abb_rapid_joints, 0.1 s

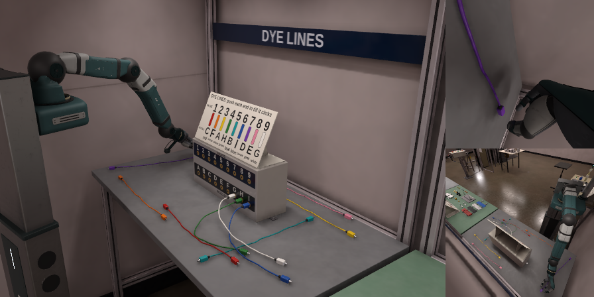R joints -6 92 60 -32 -65, 784 55 51, 62 -48 -62, 61 79 -1, 14, tips 15 27 124, 15 67 126, 6 44 74. Torso joints 903. Base. Camera -563 -1334 737, 70 63 -34, 67 -74 -1
MoveAbsJ [-6.2,91.7,60.2,-31.7,-64.8], vmax, fine, tool0;
g_MoveTo 13.9;
Set_thumb [15.1,26.6,124.2];
Set_index [15.3,67.1,125.6];
Set_middle [6.2,43.8,73.7];
Set_torso [903.5];
Set_base [0.0,0.0,0.0];

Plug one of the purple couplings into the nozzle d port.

MoveAbsJ [-6.3,96.0,54.8,-31.6,-64.1], vmax, fine, tool0;
g_MoveTo 14.1;
Set_thumb [14.9,26.4,124.2];
Set_index [14.9,67.1,125.5];
Set_middle [6.2,43.9,74.0];
Set_base [0.1,0.0,0.0];
